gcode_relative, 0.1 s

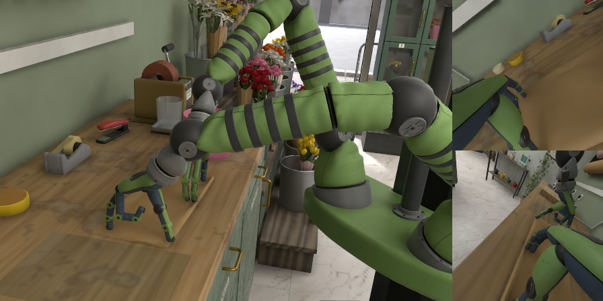R 527 -242 915, 1 0 -100, 71 70 0, 100, tips 15 -17 142, 23 99 144, 6 98 144. L 735 -119 914, 1 -2 -100, -68 73 -2, 82, tips 15 26 141, 15 -109 144, 6 -34 81. Camera 1045 641 1426, -52 -77 -37, -84 54 6

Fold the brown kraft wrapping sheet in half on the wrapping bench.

T1 G91 G1 X0.0 Y0.0 Z0.0 A0.0 B0.0 C0.0 S100.7
T1 M100 (middle) 0.0 0.9 0.2
T2 G91 G1 X0.0 Y0.0 Z0.0 A0.0 B0.0 C0.0 S82.0
